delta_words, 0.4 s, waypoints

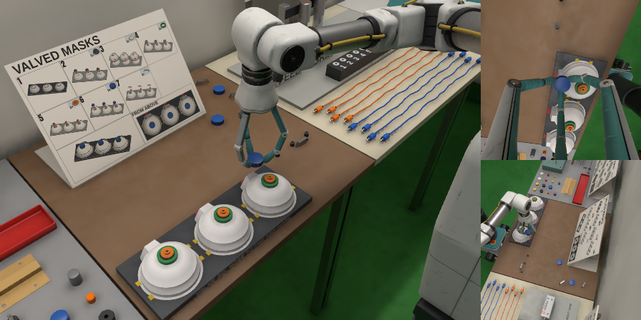R 32 628 709, 0 100 1, 43 1 -90, 28, tips 0 -17 198, 20 12 199, -18 11 199. Base. Camera 719, 0 67 74, 100 0 0

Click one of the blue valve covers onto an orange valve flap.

R left 48 up 25 near 100 tipnear 1 cw 10 close 15t500513496i480488492m519489493 B500500500
